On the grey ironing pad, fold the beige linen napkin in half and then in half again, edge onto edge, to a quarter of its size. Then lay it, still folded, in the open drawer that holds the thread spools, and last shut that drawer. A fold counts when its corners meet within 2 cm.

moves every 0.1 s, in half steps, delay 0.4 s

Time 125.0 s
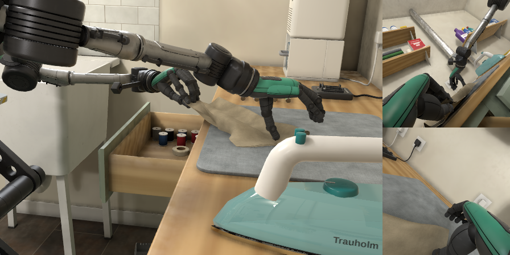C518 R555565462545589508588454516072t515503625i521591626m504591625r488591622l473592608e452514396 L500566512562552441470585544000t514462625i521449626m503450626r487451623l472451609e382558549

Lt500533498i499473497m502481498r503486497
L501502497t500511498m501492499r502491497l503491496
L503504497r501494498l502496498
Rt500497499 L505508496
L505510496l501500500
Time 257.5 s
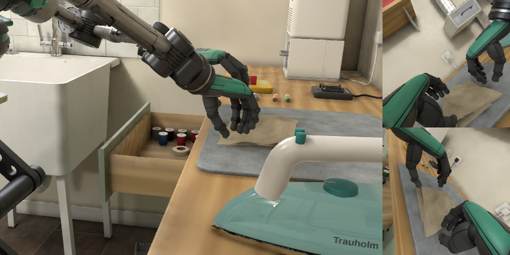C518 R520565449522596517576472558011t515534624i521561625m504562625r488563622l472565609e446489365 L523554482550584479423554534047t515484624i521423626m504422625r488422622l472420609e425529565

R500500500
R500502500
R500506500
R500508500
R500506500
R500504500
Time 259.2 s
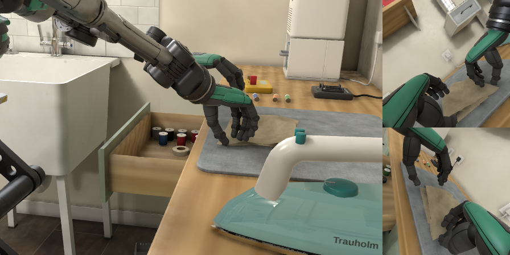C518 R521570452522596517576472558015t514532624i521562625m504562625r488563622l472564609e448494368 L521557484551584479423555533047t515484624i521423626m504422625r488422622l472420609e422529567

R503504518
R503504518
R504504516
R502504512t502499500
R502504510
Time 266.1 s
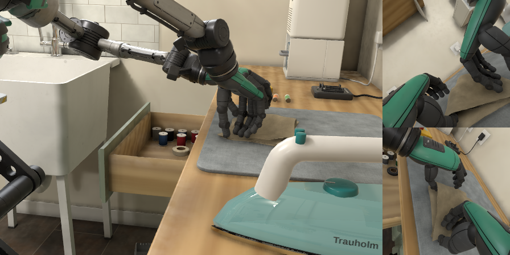C518 R523570462495600497580506560016t515531625i521563626m505563625r488563622l473565609e452489392 L539564492557580482424560525046t517483624i521423626m504422625r488422622l472420609e427537560

L474502499
L466500500
Ri500502501 L462498501
Rm500500501 L462492501t500502500
Ri500501501 L466486500t503500500e482480520
L472476500t503499500e488476519
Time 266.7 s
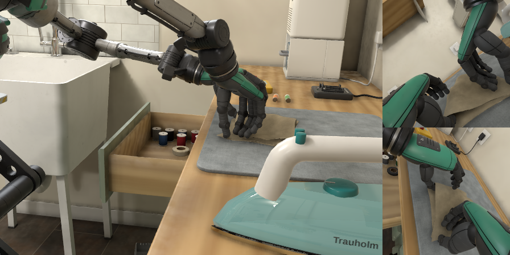C518 R523570462495600497580506560016t515531625i521563625m504562625r488563622l473565609e452489392 L536564492557580482424560525046t512484624i521423626m504422625r488422622l472420609e425537561

L476472498500500500500t503499500e491476516
L480472497e495478515
L484480497
L493492498
hold
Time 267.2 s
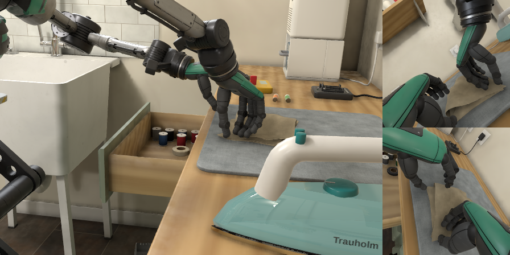C518 R523570462495600497580506560015t515531625i521562626m504562625r488563622l473565609e452489392 L527561492558580482425560526047t514485624i521423626m504422625r488422622l472420609e420534566

Rm500501500 L502500499
hold
hold
hold
L499498498
hold
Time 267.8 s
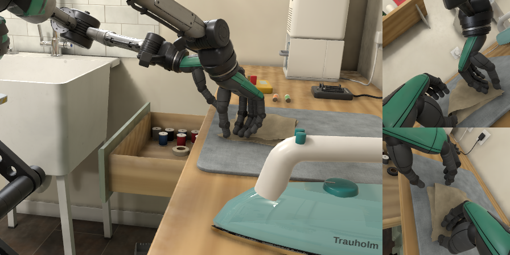C518 R523570462495600497580506560016t515531625i521562626m504562625r488563622l473565609e452489392 L524557491558580482425560526047t515485624i521423626m504422625r488422622l472420609e419530568

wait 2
R499488496i500501500 L507490497503500507500t500505500i500494500m500494500r500495500l500496500
R497468493e499498479 L515478494506500517500t500511500i500488500m500489500r500489500l500491500
R501450480501500497500e495496457 L526468488510500526500t500515500i500484500m500485500r500485500l500488499
R502446465505500492500i500499500e492488443 L532468482512500532500t500517500i500483500m500484500r500483500l500487496
R505452445511502485500 L544476469511500536500t500515499i500488500m500485500r500488500l500488495
R506466431515502482500 L556486462511498536500i500493499r500491500
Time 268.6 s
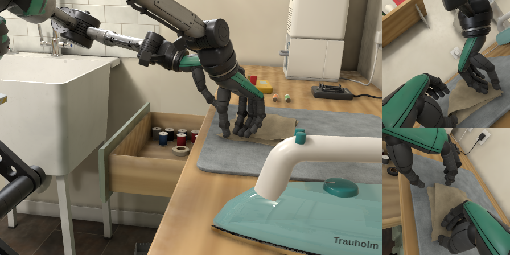C518 R523569462494600497579506560016t515531625i521563626m504562625r488563622l473565609e452489392 L524557491556581483423559526050t515486624i521421626m504421625r488420622l472419609e420530568

R510478424516502479500 L562494455511498536500i500497499l499493497
R509484422516502479500 L562500453513498534500
R507492421516504479500 L557510453509498535500
R505500421514504480500 L551516455504498535500
R505506428513504482500 L545520460504498533500
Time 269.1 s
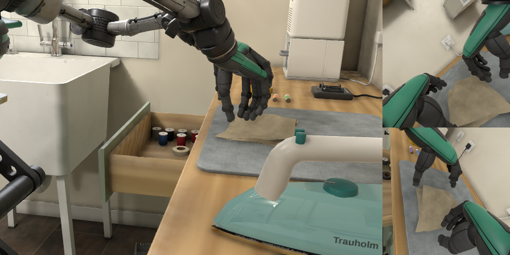C518 R524557452504600504580495560016t515531625i521562626m504563625r488563622l473565609e449485376 L533551486531595491410532529096t515508624i521398626m504397626r488398622l472400605e438529558

R505508434511504485500 L538522464504498528500
R505508445508502488500 L532520471502496523500
R503506456507502489500 L525516476500498517500
R502502476 L515508488501498508500
hold
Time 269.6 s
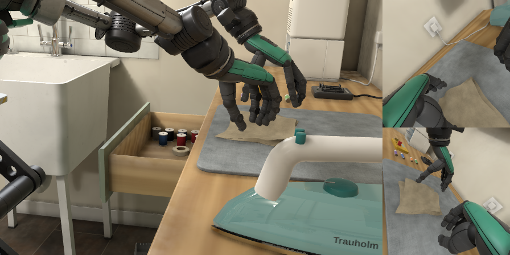C518 R527556433522596516579472555016t515531625i521562626m504563625r488563622l473565609e441485357 L546554475499600497404500529096t515510624i521400626m504396625r488396622l472399604e458527533

L501500502
L499500503500500500500
hold
L500500500
L500500496
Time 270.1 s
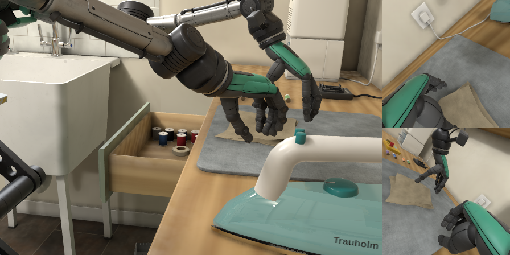C518 R528557424530593521577464552016t515531625i521562626m504563625r488563622l473565609e436492349 L551557470485599498405486527096t515510624i521400626m504396625r488396622l472399604e464523520

L497504482500494500500
L492510467500488500500
L492518460500488500500
L491522465500490500500
L494524479
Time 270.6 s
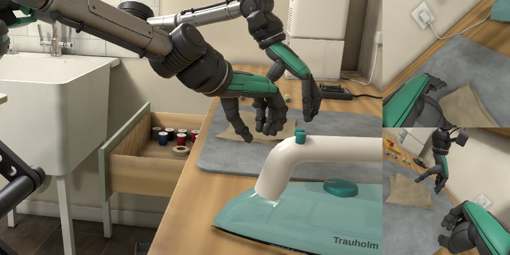C518 R528557424530593521577464552016t515531625i521562626m504563625r488563622l473565609e436491349 L551557470485599498405486527096t515510624i521400626m504396625r488396622l472399604e464523520

L496524491
L499516498
hold
hold
hold
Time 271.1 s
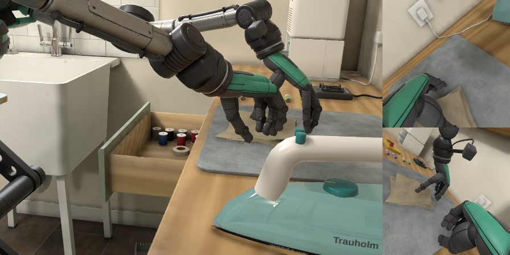C518 R528557424530593521577464552016t515531625i521562626m504563625r488563622l473565609e436491349 L550561462485599497403486519096t515510624i521400626m504396625r488396622l472399604e464525516

L498498501
hold
hold
L500502500
hold
L500502500
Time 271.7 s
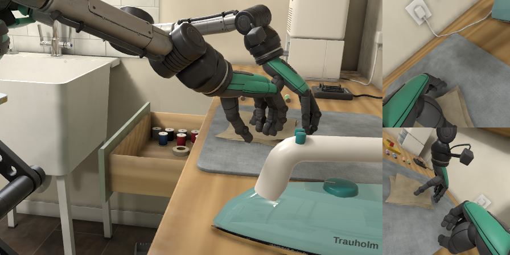C518 R528557424530593521577464552016t515531625i521562626m504563625r488563622l473565609e436491349 L549563461486599497403486519096t515510624i521400626m504396625r488396622l472399604e464526516

L500502500
hold
L500502500
L498502501
L494502502
L489502504
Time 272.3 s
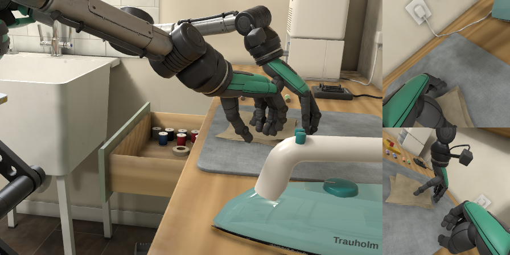C518 R528557424530593521577464552016t515531625i521562626m504563625r488563622l473565609e436491349 L550564461485599497403486519096t515510624i521400626m504396625r488396622l472399604e464526516

L483502506
L479502506
L477502507
L475502507
L473502508
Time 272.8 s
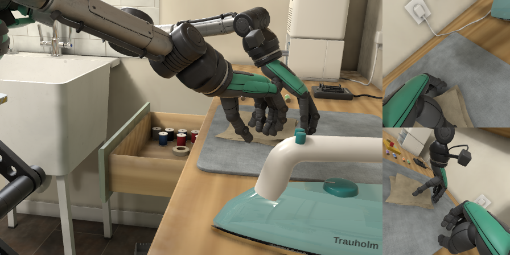C518 R528557424530593521577464552016t515531625i521562626m504563625r488563622l473565609e436491349 L549565462486599497403486519096t515510624i521400626m504396625r488396622l472399604e463527517

L473502508
L473504508498500501500
L477502507
L481502507
L487502505
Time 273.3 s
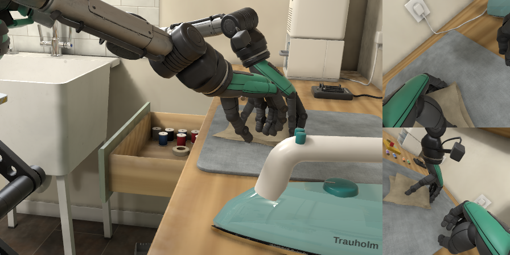C518 R528557424530593521577464552016t515531625i521562626m504563625r488563622l473565609e436491349 L543566463486599497403487519096t515510624i521400626m504396625r488396622l472399604e460530523

L492502501
hold
L498500501i500496499
hold
Li500496499
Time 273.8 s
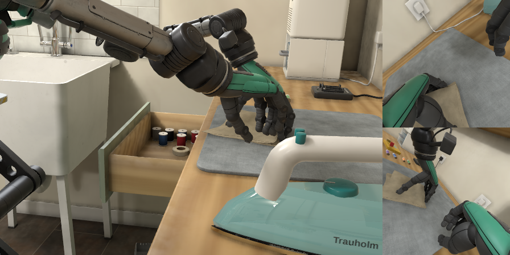C518 R528557424530593521577464552016t515531625i521562626m504563625r488563622l473565609e436491349 L537566465486599496403487519096t515510624i521400626m504396625r488396622l472399604e458532528

Li500499500
Lr500500499
L496500501
L492502501
L488502502
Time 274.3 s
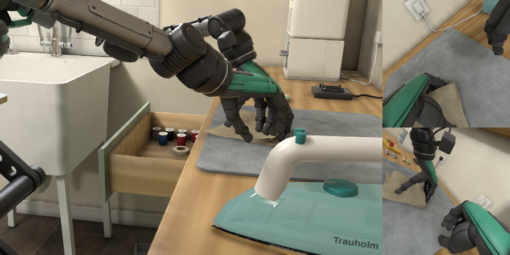C518 R528557424530593521577464552016t515531625i521562626m504563625r488563622l473565609e436491349 L537566465486599497403487519096t515510624i521396625m504396625r488395622l472399604e458532528

L484502502r500501501
L482502503
L480502503
L478502504
L478502504
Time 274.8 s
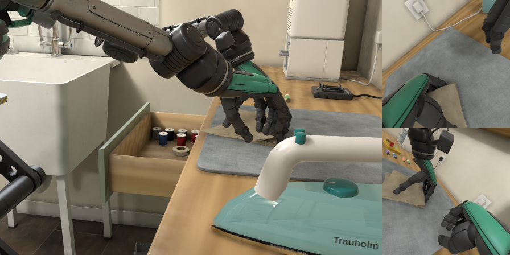C518 R528557424530593521577464552016t515531625i521562626m504563625r488563622l473565609e436491349 L536567465486599497403487519096t515510624i521397625m504396625r488395621l472398604e457532529

L478502504
L478502504m501501500r499501501
L478502504m501502500
L478502504
L480502503
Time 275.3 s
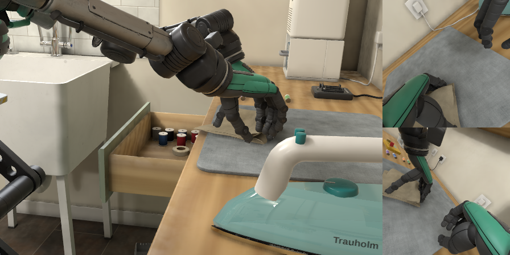C518 R528557424530593521577464552016t515531625i521562626m504563625r488563622l473565609e436491349 L531567466486599497403487519096t515510624i521397625m504395625r488395622l472398604e455534532

L482502503
L484502502m499502501r500501500
L486502503
L490502502
Lr501501499
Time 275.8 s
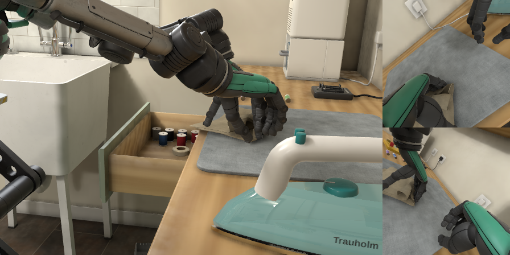C518 R528557424530593521577464552016t515531625i521562626m504563625r488563622l473565609e436491349 L525567467487599497403487519096t515510624i521397625m505396625r487395622l472398604e453535536

Lm500503500
hold
Lm500504501
L500502500r500499501
Lt500497501i500499500m500504501r500503501l500501501
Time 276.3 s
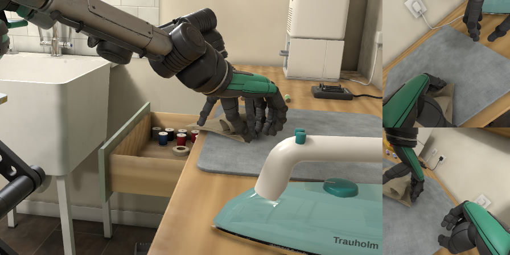C518 R528557424530593521577464552016t515531625i521562626m504563625r488563622l473565609e436491349 L523567467487599497403488519096t515510624i521398625m504395625r487396621l472398604e451535537

L507494495t500492501i500505500m500508500r500509500l500506503
L517480489i500510500m500512500r500511500l500509504
L514456492500500500500i500510500m500510500r500504500l500504502
L500436504501500497500t500496500i500504500m500505500r500504500l500502501
L483444517500498487500t500496500i500502500l500502501
L471468524499496475500t500498500i500499500r500504500
L465490526498496467500t500489501i500506500m500504500r500507500l501506502
L463498527497496465500t500498500i500501500m500501500r500501500l501500500
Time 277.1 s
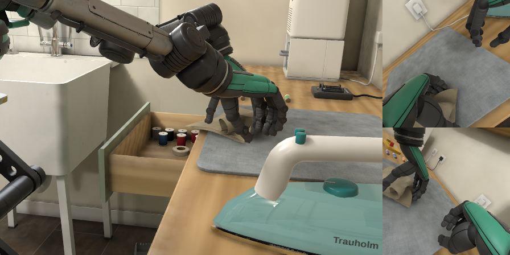C518 R528557424530593521577464552016t515531625i521562626m504563625r488563622l473565609e436491349 L525563466486599497403487519080t515502625i521407625m504407625r488406622l472406607e454534535

L464500524497496465500t500490500i500505500m500503500r500504500l500503501
L464502524498496467500t500504499i500498500m500498500r500497500l500497499
L464502524498496467500
L462504525498496467500e447490552
L459508526496498465500
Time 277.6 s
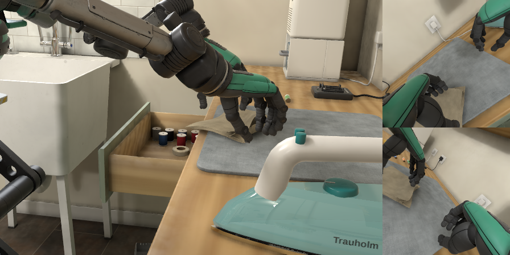C518 R528557424530593521577464552016t515531625i521562626m504563625r488563622l473565609e436491349 L519556471508600496402509517067t515493625i521411626m504411625r488412622l473410609e446534547

L457516527496498465500
L453522528496498465500
L453526528494500466500
L451528529494500466500
L452530531496498465500
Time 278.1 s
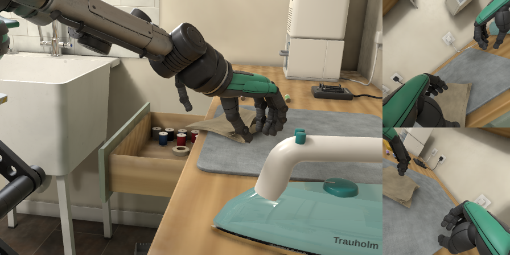C518 R528557424530593521577464552016t515531625i521562626m504563625r488563622l473565609e436491349 L510556478539592495409540513072t515497624i521410626m504409625r488409622l473407608e432532560

L462536525495498470500
L478546517496500474500
L494550507497500480500
L501546502498500488500
L504528499500498494500
